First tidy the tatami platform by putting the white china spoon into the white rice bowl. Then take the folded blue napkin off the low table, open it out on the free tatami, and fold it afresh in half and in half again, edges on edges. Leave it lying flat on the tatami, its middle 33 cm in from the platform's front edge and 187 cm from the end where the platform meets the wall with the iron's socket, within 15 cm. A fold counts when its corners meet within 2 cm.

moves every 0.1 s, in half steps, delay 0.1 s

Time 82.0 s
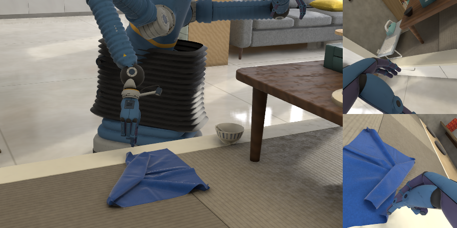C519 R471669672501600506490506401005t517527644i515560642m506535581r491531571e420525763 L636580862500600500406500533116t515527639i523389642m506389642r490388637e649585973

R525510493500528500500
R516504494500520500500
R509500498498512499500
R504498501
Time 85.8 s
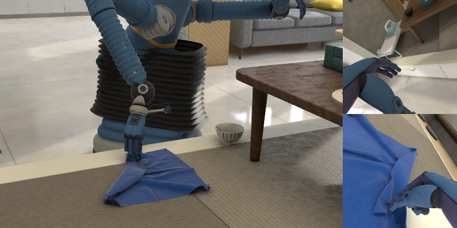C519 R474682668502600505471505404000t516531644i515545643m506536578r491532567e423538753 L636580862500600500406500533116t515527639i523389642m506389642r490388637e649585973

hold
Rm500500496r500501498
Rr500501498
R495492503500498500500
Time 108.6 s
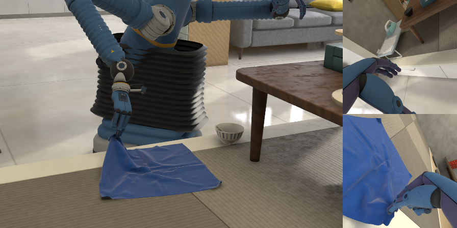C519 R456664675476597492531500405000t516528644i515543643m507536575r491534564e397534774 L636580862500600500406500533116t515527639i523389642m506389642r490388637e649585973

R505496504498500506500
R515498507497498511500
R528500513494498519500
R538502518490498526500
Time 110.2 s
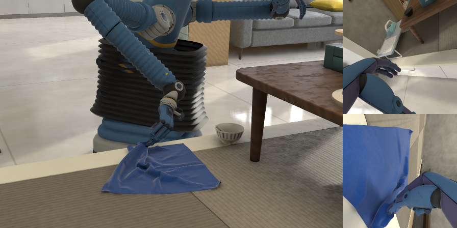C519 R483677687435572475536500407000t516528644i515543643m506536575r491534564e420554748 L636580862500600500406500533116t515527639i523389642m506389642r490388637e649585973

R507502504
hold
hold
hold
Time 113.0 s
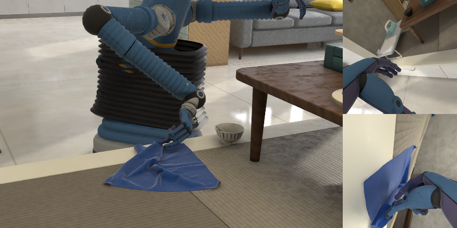C519 R497678693423554466541500409014t516519645i515564642m506534580r491532570e430571739 L636580862500600500406500533116t515527639i523389642m506389642r490388637e649585973

R499470502505500489500
R498446501508500480500e466458523
R496432499511500472500
R489434497514502467500t499499499
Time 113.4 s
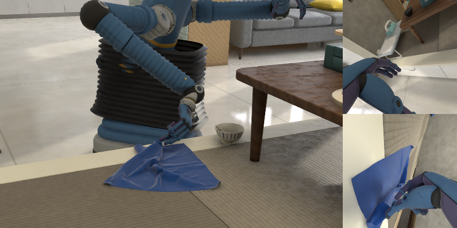C519 R497673693428561468541500409014t516519645i515564642m506534580r491532570e426565742 L636580862500600500406500533116t515527639i523389642m506389642r490388637e649585973

R483450495515504465500
R474466490514506467500
R467478486514506467500m500500501
R463488485514506467500
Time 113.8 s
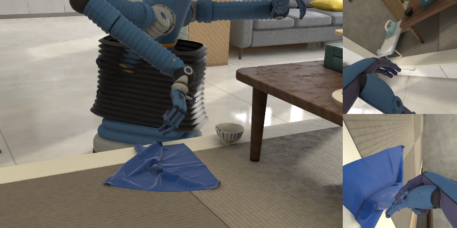C519 R495664693444579476538500408013t516521644i515564642m506534580r491532570e415551752 L636580862500600500406500533116t515527639i523389642m506389642r490388637e649585973

R459496483514506467500
R457500483514508467500
R455502482514508467500m500500502
R455504482514506467500
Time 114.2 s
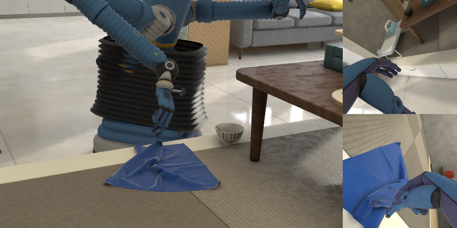C519 R488664689463592488534501406013t516521644i515564642m506534580r491532570e405544761 L636580862500600500406500533116t515527639i523389642m506389642r490388637e649585973

R455504484514506467500e464500531
R457502483514508467500m500501501e467504528
R459504483514508469500
R466502488509506476500
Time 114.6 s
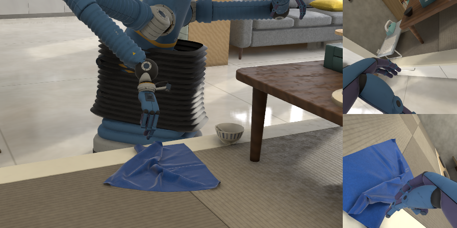C519 R480666686486599499530504405013t516521644i515564642m506534581r491532570e397543769 L636580862500600500406500533116t515527639i523389642m506389642r490388637e649585973

R479498494505504485500
R490496497502502492500
hold
hold
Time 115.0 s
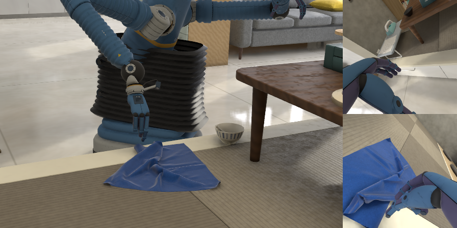C519 R476667684499600505527505404013t516521644i515564642m506534581r491532570e394542772 L636580862500600500406500533116t515527639i523389642m506389642r490388637e649585973

hold
R496496507496498499500
R491498510491496495500
R485502516480492492500
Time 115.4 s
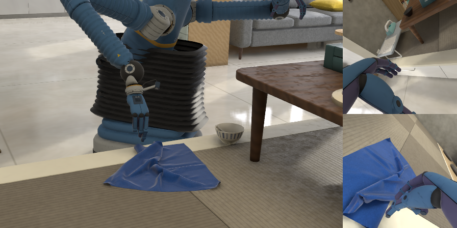C519 R476668685499600504528504404013t516521644i515564642m506534581r491532570e393542773 L636580862500600500406500533116t515527639i523389642m506389642r490388637e649585973

R480506523472488487500e433560542
R479506529469486484500e423576554 L498496501
R478508531469486484500e421590562
R479508529469486484500e421606568
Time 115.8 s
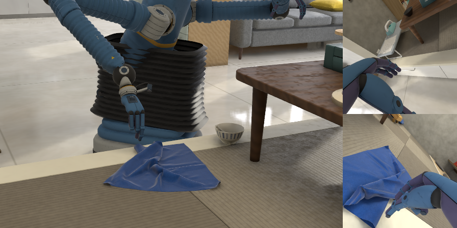C519 R472669688507599487534485407013t516521644i515564642m506534581r491532570e380552782 L636580862500600500406500533116t515527639i523389642m506389642r490388637e649585973

R477510527469486484500e425618576
R477508527469486484500e429630583 L499496502
R477510529469486484500e439644590
R479510527469486484500e450656598
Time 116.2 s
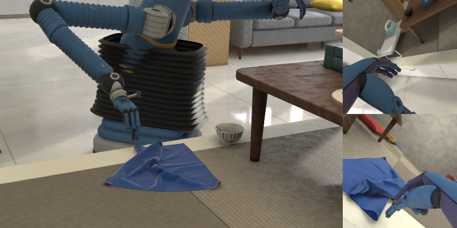C519 R469671692520592467540461417013t516521644i515564642m506534581r491532570e363576799 L636580862500600500406500533116t515527639i523389642m506389642r490388637e649585973

R478512525469488484500e464652598
R482508518476492489500e481590563
R485506514484494491500e493520523
R490504512487494494500e499480498
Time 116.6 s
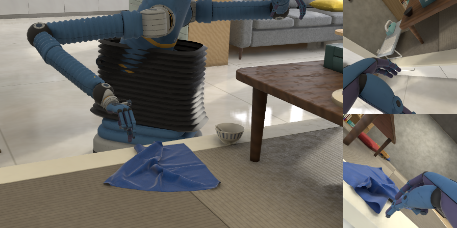C519 R465674696532581451542441431013t516521644i515564642m506534581r491532570e355602818 L636580862500600500406500533116t515527639i523389642m506389642r490388637e649585973

R488504511487494494500e500472492 L499498502
R492502512487494494500e501474490
R492500512487494494500e502488494
R495500511489494495500e500502500
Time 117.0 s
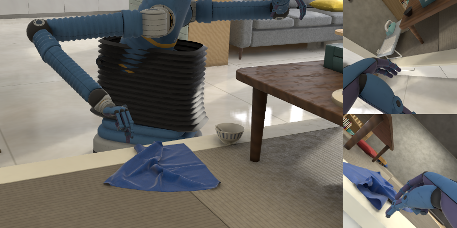C519 R464675698538574445542433438013t516521644i515564642m506534581r491532570e355597818 L636580862500600500406500533116t515527639i523389642m506389642r490388637e649585973

R496500505495496496500e500508500
hold
R498494501
hold
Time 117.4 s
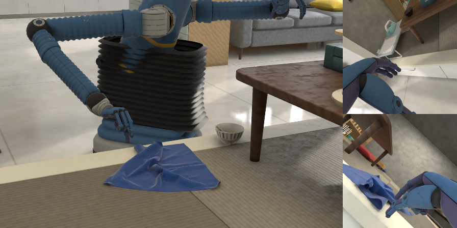C519 R463675699541571443541429443013t516521644i515564642m506534581r491532570e354597819 L636580862500600500406500533116t515527639i523389642m506389642r490388637e649585973

Rt499500498
R502494499502500501500t499504498i500497500
R505492497506502502500i500495500
R511486493515506505500e518430447
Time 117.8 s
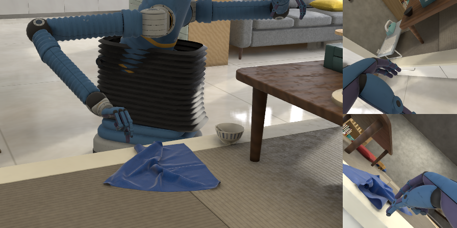C519 R463675699541571443541430442008t517526644i515564642m506535580r491532570e354597819 L636580862500600500406500533116t515527639i523389642m506389642r490388637e649585973

R519480487525512508500i500495500e533388418
R524478484530514511500i500496500e551364400
R526478485532514512500e566360401
R524480484532514512500e574368407
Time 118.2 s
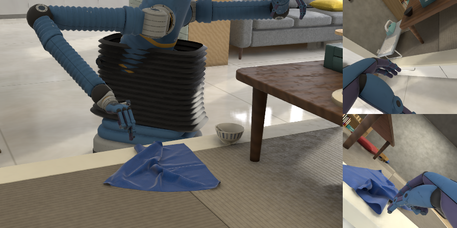C519 R466673697534581453540442429002t517530644i515559642m506535581r491532570e360576805 L636580862500600500406500533116t515527639i523389642m506389642r490388637e649585973

R526480485532512512500e582380414
R524478484531512509500e586390424
R521482485529514509500e588400430
R521484485529514509500e593410434
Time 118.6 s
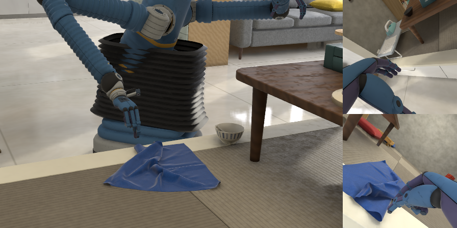C519 R471670694524593471537464414001t517530644i515558642m506535581r491532570e376550789 L636580862500600500406500533116t515527639i523389642m506389642r490388637e649585973

R521488485529514509500e594420438
R522494488527516506500e598430440
R522504490527520502500t499495499e600444440
R521516492525524499500e595462441
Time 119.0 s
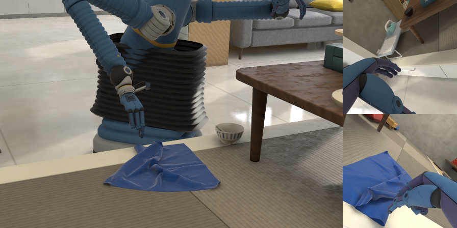C519 R475669692516598489529485405001t517530644i515558642m506535581r491532570e395532777 L636580862500600500406500533116t515527639i523389642m506389642r490388637e649585973

R520530496523526494500e573490445
R515538498517526493500t498496499
R510530501511520493500
R506518502506514495500
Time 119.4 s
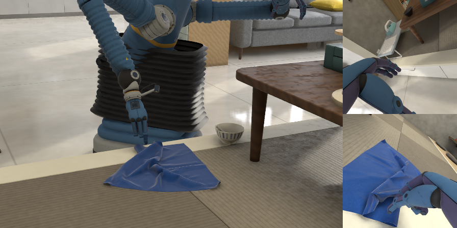C519 R479675692518598502511500401002t517529644i515558642m506535581r491532570e409528768 L637580862500600500406500533116t515527639i523389642m506389642r490388637e649585973

hold
hold
R499496502500500500500
hold
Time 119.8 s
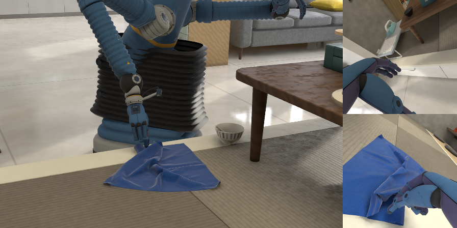C519 R480678692520598504505503400002t516529644i515558642m506535581r491532570e410530766 L636580862500600500406500533116t515527639i523389642m506389642r490388637e649585973

hold
R504494501
R512494502
R524496503
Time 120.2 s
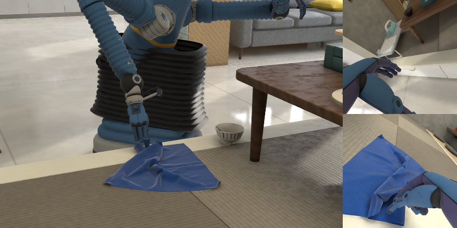C519 R481678692521598504505503400002t516529644i515558642m506535581r491532570e411530765 L636580862500600500406500533116t515527639i523389642m506389642r490388637e649585973

R534498504
R541500504499500504500t499497500m501499500
R543500503500500506500
R541500502500500513500
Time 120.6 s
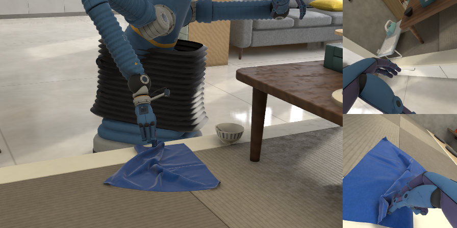C519 R489679692519598504505503400003t516528644i515557642m506535581r491532570e414530762 L636580862500600500406500533116t515527639i523389642m506389642r490388637e649585973

R541500502499498516500t498498500
R543504504499498518500t498499500
R541506504498500520500
R532502504499500516500e555508469
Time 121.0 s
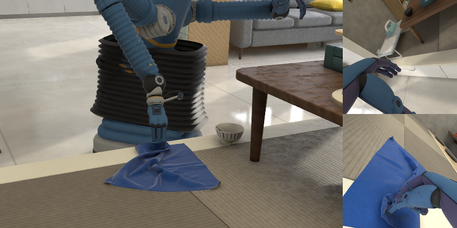C519 R497680693507600504505503400004t516526644i515557642m507534581r491532570e425529757 L636580862500600500406500533116t515527639i523389642m506389642r490388637e649585973

R520500502499498510500e538508478
hold
R503496503499500502500
L498496501
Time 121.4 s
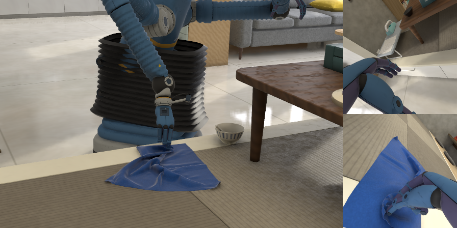C519 R500681693500600503505503400004t516526644i515557642m507534581r491532570e433529753 L636580862500600500406500533116t515527639i523389642m506389642r490388637e649585973

hold
L499498502
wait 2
R498496499
hold
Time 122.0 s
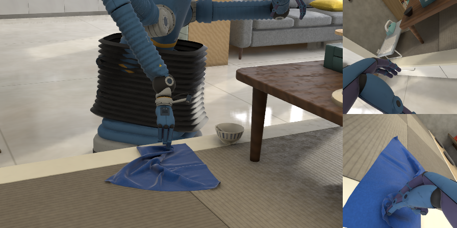C519 R500681693500600503505503400004t516526644i515557642m507534581r491532570e433529753 L636580862500600500406500533116t515527639i523389642m506389642r490388637e649585973

hold
hold
R496490501
R488484498
R477472499499496496500
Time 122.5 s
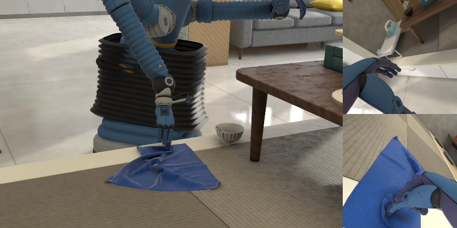C519 R500681693500600503505503400004t516526644i515557642m507534581r491532570e433529753 L636580862500600500406500533116t515527639i523389642m506389642r490388637e649585973

R467462498500492492500
R464460495503488484500
R466468496504482478500
R470474497503478476500
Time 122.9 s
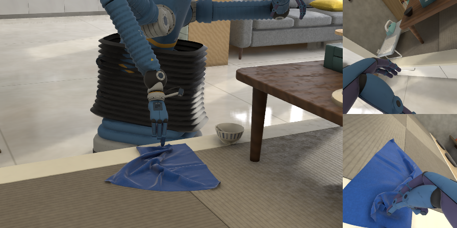C519 R494675692505600504510504401004t516526644i515557642m507534581r491532570e428523759 L636580862500600500406500533116t515527639i523389642m506389642r490388637e649585973

R471476498503478476500
R478480497503484482500
R487486500503490489500t499499499 L499496502
R496492501m500500501
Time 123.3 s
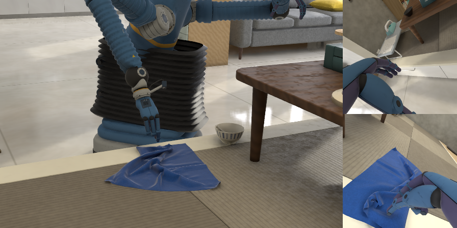C519 R489671691520598509525503403004t516526644i515557642m507534581r491532570e415525766 L636580862500600500406500533116t515527639i523389642m506389642r490388637e649585973

Rt499499499
Rm499500501
R499494502
hold
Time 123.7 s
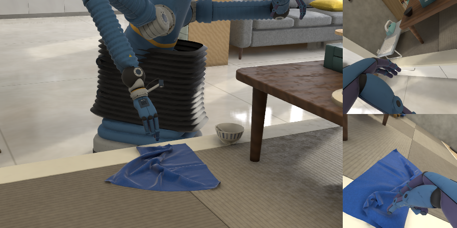C519 R489670691522597510527504404002t517528644i515557642m506534581r491532570e414525766 L636580862500600500406500533116t515527639i523389642m506389642r490388637e649585973

R499496502
hold
R502496501
hold
hold
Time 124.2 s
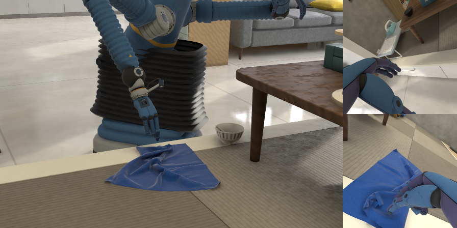C519 R489670691522597510527504404002t517528644i515557642m506534581r491532570e414525766 L636580862500600500406500533116t515527639i523389642m506389642r490388637e649585973

hold
R499498502500504500500t499496499i500501500
R502500501499512502500
R507500498501522504500
R508502494502530509500
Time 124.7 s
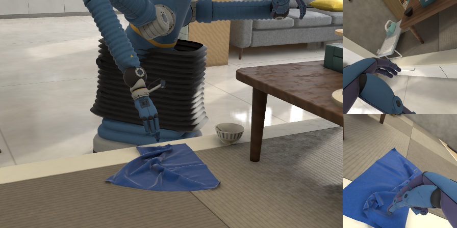C519 R490671691522597509521504402003t517528644i515558642m506534581r491532570e414525766 L636580862500600500406500533116t515527639i523389642m506389642r490388637e649585973

R510504495503534511500
R510504495503536511500
R510502495501536511500
R510502495501536511500e549506471
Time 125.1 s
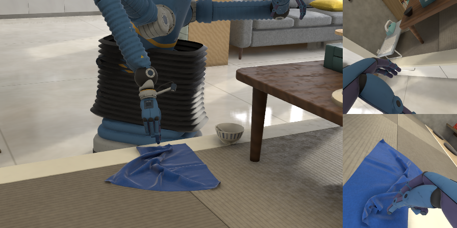C519 R491672689516598506496507400003t517528644i515558642m506534581r491532570e424522762 L637580862500600500406500533116t515527639i523389642m506389642r490388637e649585973

R510504495501536511500e549508469
R510504495501536511500
R510504495503534509500m501500500
R510504495503534509500t498497500
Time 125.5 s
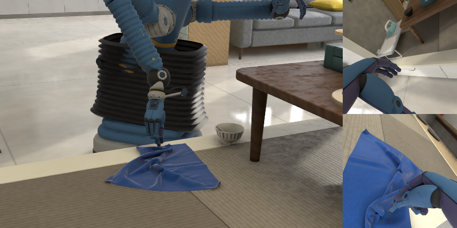C519 R493674688510599504470507405003t517528644i515558642m506534581r491532570e432523757 L637580862500600500406500533116t515527639i523389642m506389642r490388637e649585973

R509504492501536511500
R508504494501534511500
R507502498502526509500t499498499
R504498499501516504500
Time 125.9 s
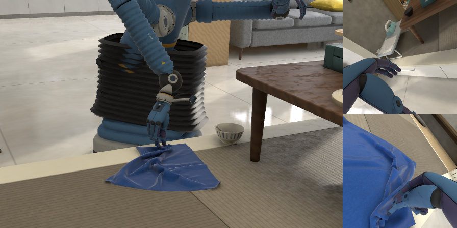C519 R495676686504600504447505415005t516526644i515558642m507534581r491532570e438527752 L637580862500600500406500533116t515527639i523389642m506389642r490388637e649585973

hold
R500496500500502500500m500500501
hold
Rm499500501
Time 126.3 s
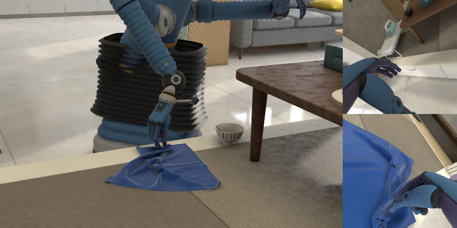C519 R495676686503600504442505418003t517528644i515558642m507534582r491532570e439529751 L636580862500600500406500533116t515527639i523389642m506389642r490388637e649585973

hold
hold
hold
R498494501
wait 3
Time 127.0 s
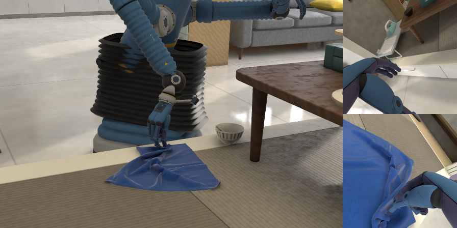C519 R495676686503600504442505418003t516528644i515558642m506535582r491532570e439528751 L636580862500600500406500533116t515527639i523389642m506389642r490388637e649585973

R499498502
R499504502
R500510500m501500500
R500516500
R499518502
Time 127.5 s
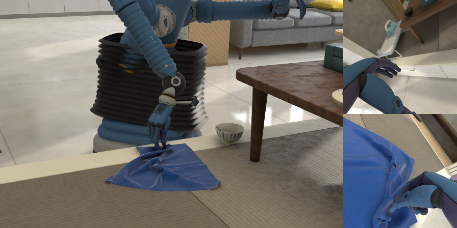C519 R495678686503600504443505418003t516528644i515558642m506535582r491532570e439530750 L636580862500600500406500533116t515527639i523389642m506389642r490388637e649585973

R499518502
R499512502
R498506501m500500499
Rt498497500
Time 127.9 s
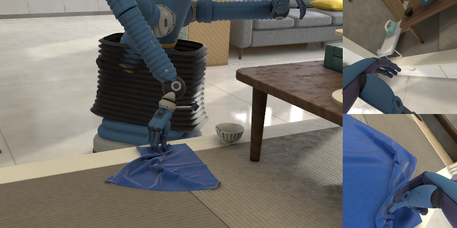C519 R495682686503600504442505418003t516528644i515558642m506535582r491532570e440533748 L636580862500600500406500533116t515527639i523389642m506389642r490388637e649585973

hold
Rt498496500
R499498502t498497500i499500500
hold
Rt499503500i500498501
Rt499505500i500496501
Ri500495500
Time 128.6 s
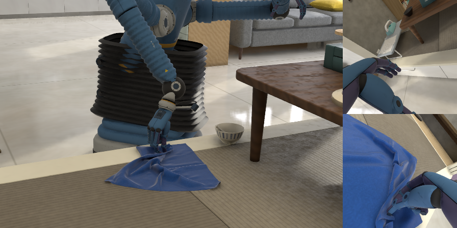C519 R495682686503600504442505418004t516526644i515557642m506534581r491532570e440533748 L636580862500600500406500533116t515527639i523389642m506389642r490388637e649585973

Rt499504500i500494500
Rt499504500i500494500
Rt499504499i500495500
Ri500494499
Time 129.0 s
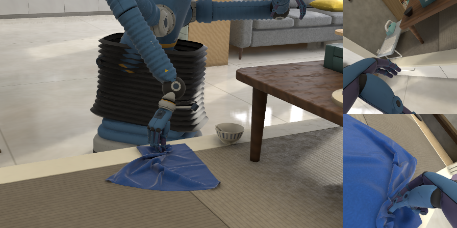C519 R495682686503600504442505418000t516530644i515550643m506535581r491532570e440533748 L636580862500600500406500533116t515527639i523389642m506389642r490388637e649585973

Rt499504499i500494499
Rt499505499i500495500
Ri501495500
Rt499504500i501496498m500499499
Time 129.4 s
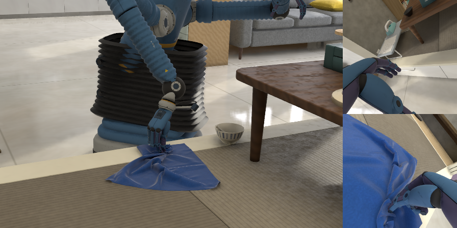C519 R495682686503600504442505418000t516532644i515545643m506535581r491532570e440533748 L636580862500600500406500533116t515527639i523389642m506389642r490388637e649585973

Rt499507500i501493497m500500496r500500496
hold
Rm500500496r500500496
Rm500500496r500501496
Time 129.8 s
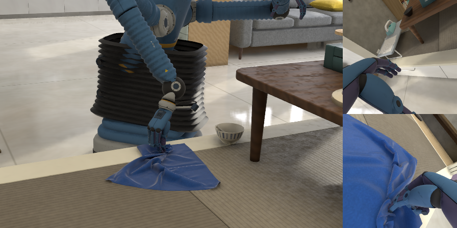C519 R495682686503600504442505418000t516532644i515543642m506536579r491532567e440533748 L636580862500600500406500533116t515527639i523389642m506389642r490388637e649585973

hold
Rm500500496r500501497
Rr500501498
R498496501i501494497
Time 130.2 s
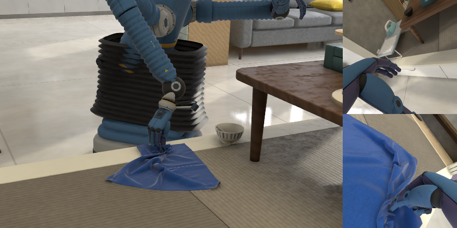C519 R495682686503600504442505418000t516532644i515544643m506536578r491533562e440533748 L636580862500600500406500533116t515527639i523389642m506389642r490388637e649585973

R493490502499498502500m501500496
R486480506499496502500
R475464507498492501500
R464456508498488501500t499507499m500500496
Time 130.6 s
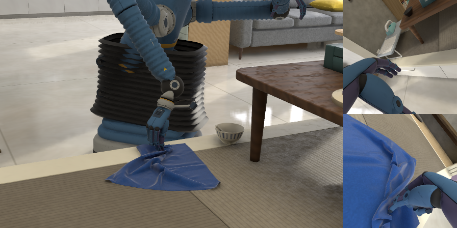C519 R493680686502600504444504417000t516532644i515544643m507536577r491534562e439531749 L636580862500600500406500533116t515527639i523389642m506389642r490388637e649585973

R453460505498486501500
R446470500500482500500
R442482497500480500500i501495497m500500496
R445486494500482500500
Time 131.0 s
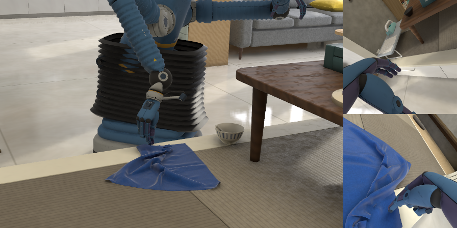C519 R483673687501600503454503411000t516533644i515544643m506537576r491534562e437522756 L636580862500600500406500533116t515527639i523389642m506389642r490388637e649585973

R460492494500486500500
R474492496500492500500t499505500i501496498
Rt499504500r500500501
Ri501496498m500499497
